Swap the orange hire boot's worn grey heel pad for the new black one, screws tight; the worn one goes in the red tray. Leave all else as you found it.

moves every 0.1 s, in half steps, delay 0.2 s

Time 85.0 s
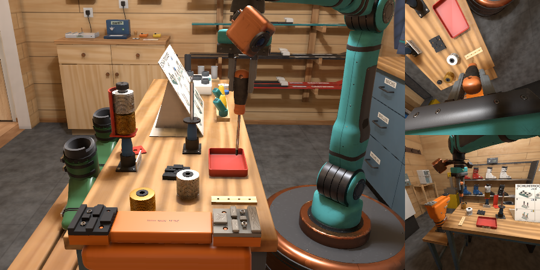C522 R524552451496600495593502464031

R512526644496610507500
R512524644498610509500
R511522647501608510500
R509522647503608510500
R509524647505608511500
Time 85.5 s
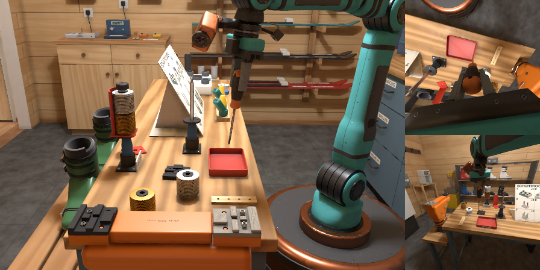C522 R526559482488599497536502407031

R511524647507610510500
R516522649510610512500
R516522651510608512500
R514524652512608511500
R513528648513608511500
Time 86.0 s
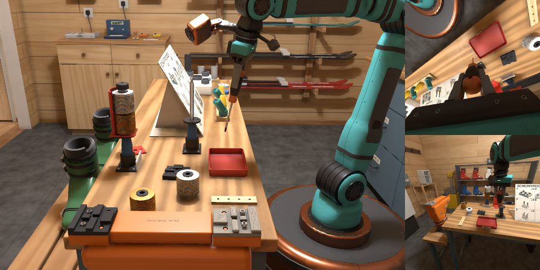C522 R528565513484598512456504411031

R516528643515608510500
R517526641515606508500
R516524637513602509500
R513534617512586507500
R507546590509566504500
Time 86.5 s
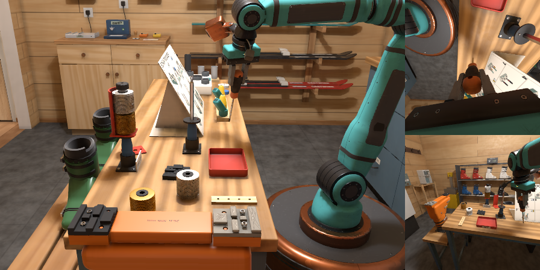C522 R531571545494596529404502471031

R504552551507538502500
R501548525
R500532506
hold
hold
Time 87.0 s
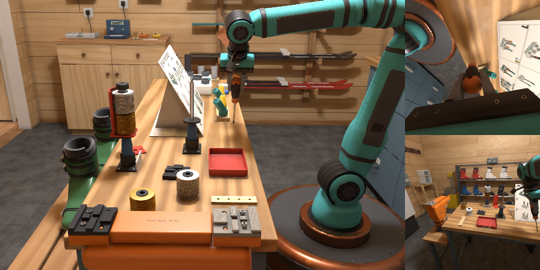C522 R532581559503594534400500509031

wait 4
R501498502
hold
hold
R494506500500500500505
R490516493498500499500
R487526470492500500500
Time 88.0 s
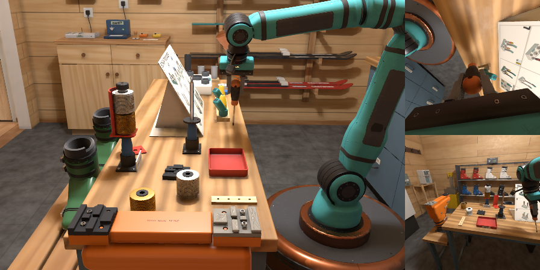C522 R532583559503594534400500509031

R490534445485500500500
R491548424480500502500
R488564414474500503500
R489578418471500502500
R494584429471500502500
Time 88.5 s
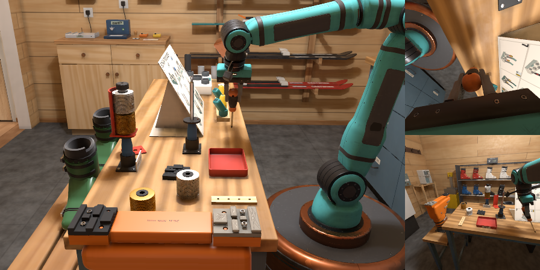C522 R529589549503596529400500509031

R496588441474500503500
R499592452474500503500
R500592463474500503500
R499586469478500502500
R502560479482500503500
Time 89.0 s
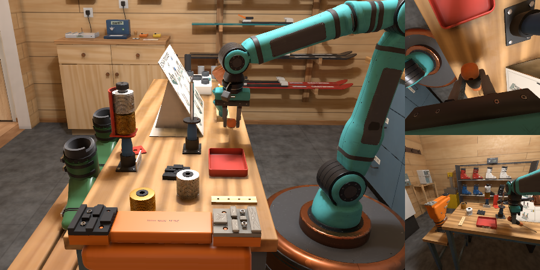C522 R528608535501599511400500509032

R504532486488500501500
R505508495492500502500
hold
hold
R502500501498500501518
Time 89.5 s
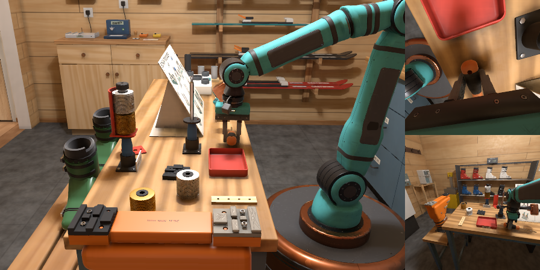C522 R528618531500600501400500508032

hold
hold
hold
R500492500
R501470502
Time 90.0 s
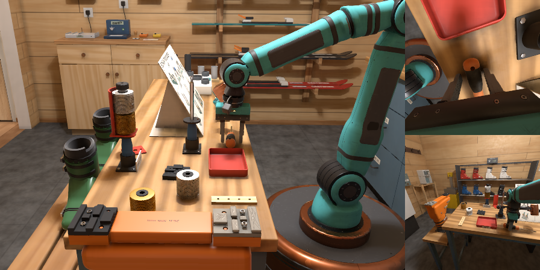C522 R528618531500600500400500508050

R501438502
R504396499500498500500
R504362493500496500504
R504346476500492500500
R499348459500486500500
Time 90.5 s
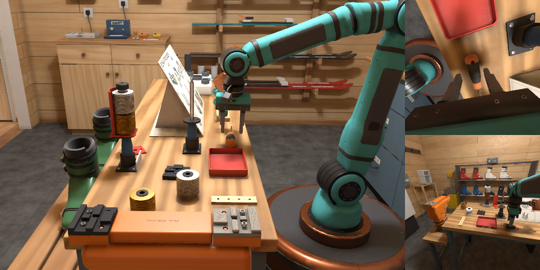C522 R528607531500600500400500508052

R496360435499480498500
R492372415499472498503
R493392390498466499500
R492414369498460501503
R491440353498456501500
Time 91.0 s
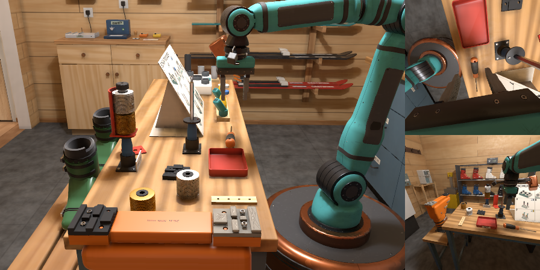C522 R527576519500600501400500495057

R487458344498454501503
R484474336498454499500
R483482332498452499504
R483488332498452499500
R481490333498452499503
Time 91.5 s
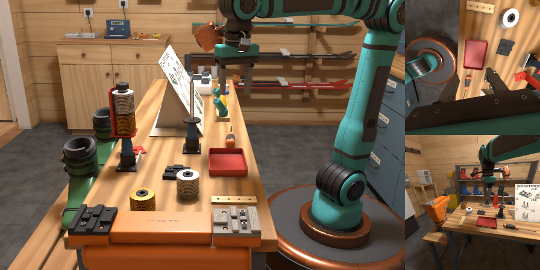C522 R525565487500600501407500463067

R484490334498452499500
R488488335498452501503
R493488336498452501500
R495486335496452501504
R493488336498452499500
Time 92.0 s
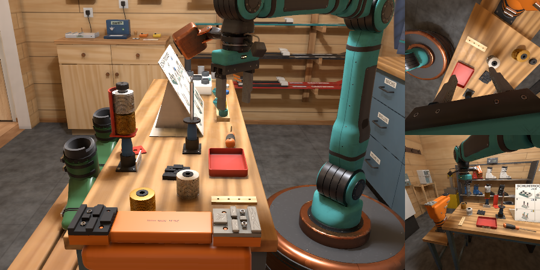C522 R521562451500600501426501432072

R491488336498452499503
R487494339498452499500
R487496339498452501504
R490498341498452501500
R491498338498452501503
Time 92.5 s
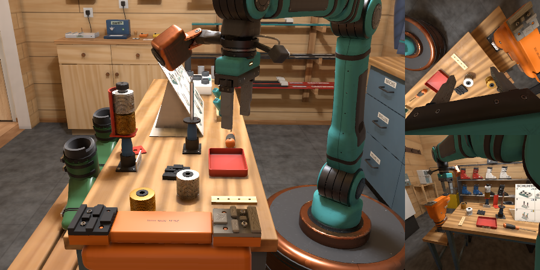C522 R519560416500600501455501411084

R490504341498454499500
R488516348498456499500
R488548372498462499500
R494574406498472501500
R499580446498484501500
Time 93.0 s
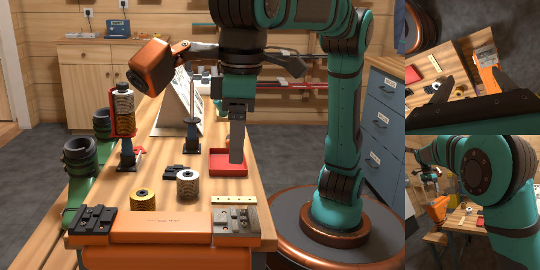C522 R516561383500600501488501401086

R501564475498494501504
R502538493
R502516499498500501497
hold
hold
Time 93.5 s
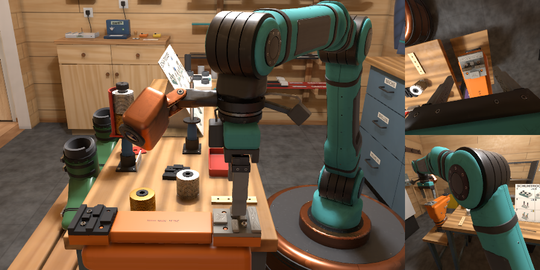C522 R516575373500600500498500400089

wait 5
R504496501
hold
hold
R504516501500500500503
R504534501500500500497
R502546501
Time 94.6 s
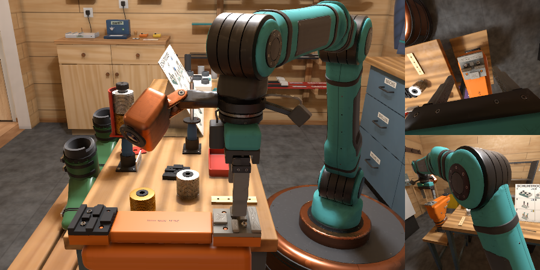C522 R516575373500600500498500400088

R500544500500500500494
R501538502
R502530501
R503518503
hold
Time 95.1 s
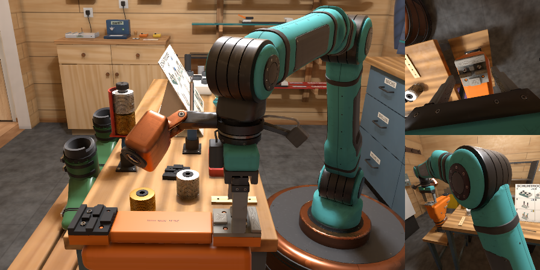C522 R516583373500600500498500400084

hold
hold
R502496499500500500460
R502496499500500500460
R502498501500500500460
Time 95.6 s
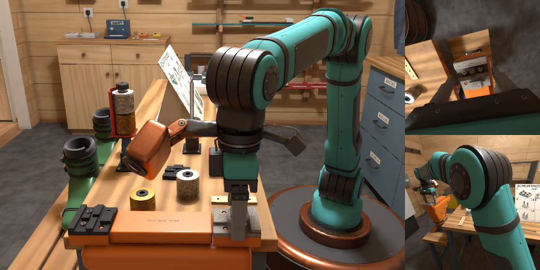C522 R516586373500600500498500400083

R503498503500500500490
R502496501500500500490
R502492501500500500490
R503488503
R503484503
R501484504
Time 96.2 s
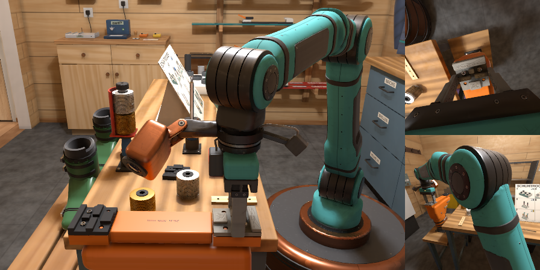C522 R516586373500600500498500400067

hold
hold
hold
hold
R504474501
R505452509
